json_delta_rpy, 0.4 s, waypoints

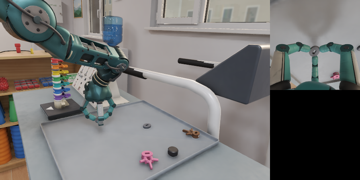R 528 135 901, 3 1 -100, 65 -76 2, 28, tips 0 -23 136, 19 11 136, -19 11 136. Base. Camera 272 -439 1231, 55 77 -31, 82 -57 4

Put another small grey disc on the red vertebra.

{"arm": {"position": {"x": -8.3, "y": 6.8, "z": 1.7}, "rotation": {"roll": -1.1, "pitch": -1.7, "yaw": 18.2}, "grip": 0.17, "thumb": {"thumb_x": 0.0, "thumb_y": 2.0, "thumb_z": -1.0}, "index": {"index_x": -0.2, "index_y": -2.1, "index_z": -0.6}, "middle": {"middle_x": 0.8, "middle_y": -2.9, "middle_z": -0.2}}}
